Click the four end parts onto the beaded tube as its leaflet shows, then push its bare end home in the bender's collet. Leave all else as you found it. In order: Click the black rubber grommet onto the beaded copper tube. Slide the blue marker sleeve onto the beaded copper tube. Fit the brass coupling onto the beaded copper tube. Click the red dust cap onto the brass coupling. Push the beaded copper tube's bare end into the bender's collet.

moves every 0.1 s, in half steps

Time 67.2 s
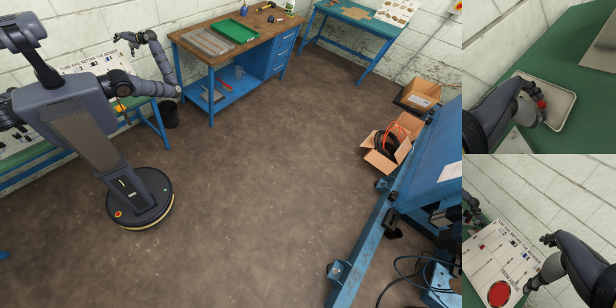C556 R349669552445582516421443523096t515488623i521606624m504606625r487607622l472604602e429702500 L209757509520598506527500404027t516473623i524431625m506431625r490459560l479461554e214696404

Ll500500504
Lm501498500r500500502
Lt500501500r500500502l500500502
Lt500501500m501498501
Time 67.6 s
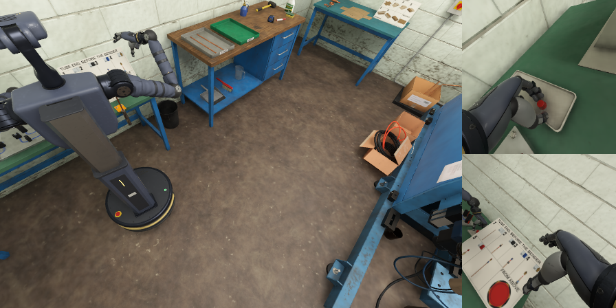C556 R349669552445582516421443523096t515488623i521606624m504606625r487607622l472604602e429702500 L209757509520598506527500404032t515476624i524430626m507429625r490459563l479461558e214696404

L500488498m500499501r500500502
L498474496
L493468492r500500502
L491470489
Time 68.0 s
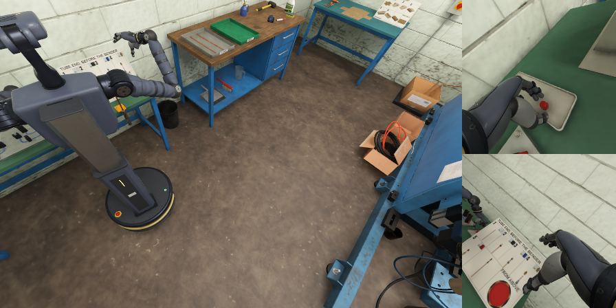C556 R349669552445582516421443523096t515488623i521606624m504606625r487607622l472604602e429702500 L208753508520598506527500404033t515477624i524430626m507428626r490459565l479461559e212694403

L491472485m500501500
L491474485
L493484490
L498494496
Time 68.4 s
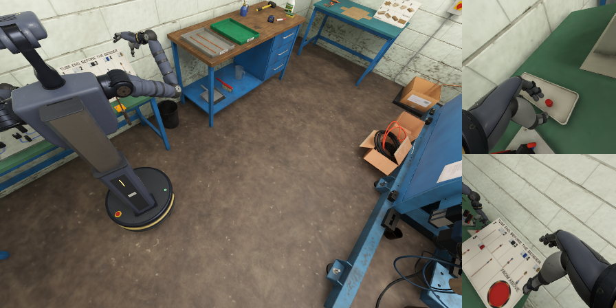C556 R349669552445582516421443523096t515488623i521606624m504606625r487607622l472604602e429702500 L207748505520598506527500404032t515477624i524430626m507429626r490459566l479461559e211692399

hold
hold
L501514508t500499500i500501499m500502499
L503528518t500495499i500504499m500504499r500500499
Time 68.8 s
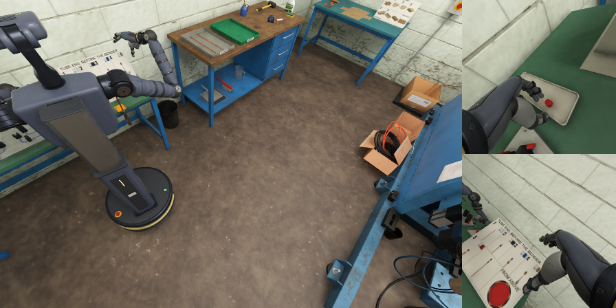C556 R349669551445582516421443523096t515488623i521606624m504606625r487607622l472604602e429702500 L207750506520598506527500404031t515476624i524431625m507431625r490459566l479461559e211692400

L505532520t500497500i500503500m500503500r500501500
L505530516i500500501m500501500
L507526510t500495499i500502500m500503499r500500499l500500499
L506522504t500500501i500501500m500501500r499500500l500500501
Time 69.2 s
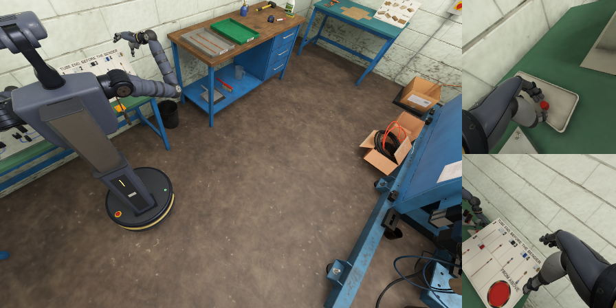C556 R349670552445582516421443523096t515488623i521606624m504606625r487607622l472604602e429702500 L208756509520598506527500404023t515471624i524433625m507434625r490460565l479461559e213695404

Lt500496499i500503499m500503499l500500499
L500504500t500502501i500499500m500499501r500500501l500500501
Li500499500
hold
Lt500496500i500503500m500504500
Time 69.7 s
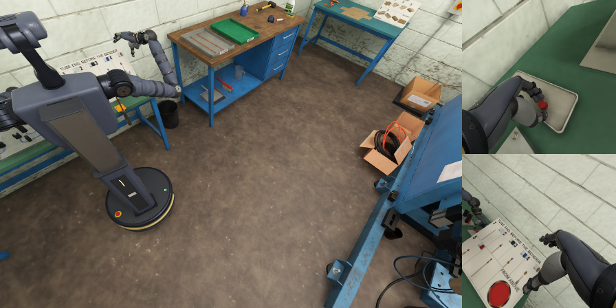C556 R349669552445582516421443523096t515488623i521606624m504606625r487607622l472604602e429702500 L208757509520598506527500404025t515473625i524433625m507434625r490460566l478461560e214696405

L502500500t500494500i500504500m500505500
L504500500t500494500i500504500m500506500
Lt500495500i500504500m500505500
Lt500495500i500504500m500506500
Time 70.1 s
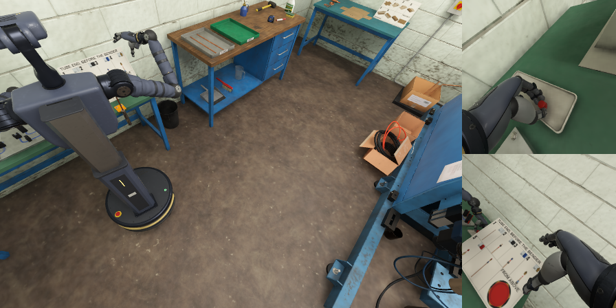C556 R349669552445582516421443523096t515488623i521606624m504606625r487607622l472604602e429702500 L209757509520598506527500404013t515467625i524438625m507440626r490460566l478461560e214696405

Lt500500499i500500501m500503500
Lt500495498i499501499m500502498l501500499
Lt501489496i499504498m499503497r500500497l501500497
Lt501490497
